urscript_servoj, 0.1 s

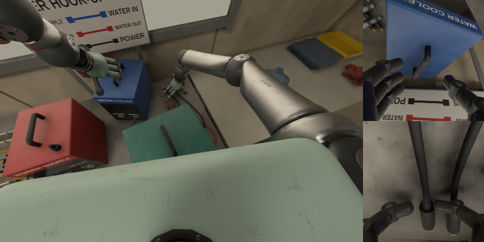R joints 75 8 -102 46 -54 -2 9, 692 -54 10, 20 16 -97, -51 86 3, 26, tips 0 -23 129, 23 103 129, 0 21 130, -23 102 129. L joints 129 48 -115 131 -74 -14 85, 544 229 343, 57 5 -82, -8 100 0, 59, tips 0 39 145, 23 -38 147, 0 -38 146, -23 -38 147. Torso joints 792. Base. Camera 118 -8 698, 44 -7 -90, -15 -99 0
servoj([1.3102, 0.1353, -1.7847, 0.8061, -0.9487, -0.0293, 0.1627]) # right
rq_move(203) # right
set_thumb([0.000, -0.023, 0.129]) # right
set_index([0.023, 0.103, 0.129]) # right
set_middle([0.000, 0.021, 0.130]) # right
set_ring([-0.023, 0.102, 0.129]) # right
servoj([2.2441, 0.8406, -2.0122, 2.2889, -1.2886, -0.2357, 1.4810]) # left
rq_move(135) # left
set_thumb([0.000, 0.039, 0.145]) # left
set_index([0.023, -0.038, 0.147]) # left
set_middle([0.000, -0.038, 0.146]) # left
set_ring([-0.023, -0.038, 0.147]) # left
set_torso([0.792])
set_base([0.000, 0.000, 0.0000])

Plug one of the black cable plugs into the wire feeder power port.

servoj([1.3023, 0.1270, -1.7933, 0.7607, -0.9357, -0.0074, 0.1355]) # right
set_thumb([0.000, -0.022, 0.129]) # right
set_index([0.023, 0.102, 0.129]) # right
rq_move(134) # left
set_base([0.000, 0.000, -0.0002])
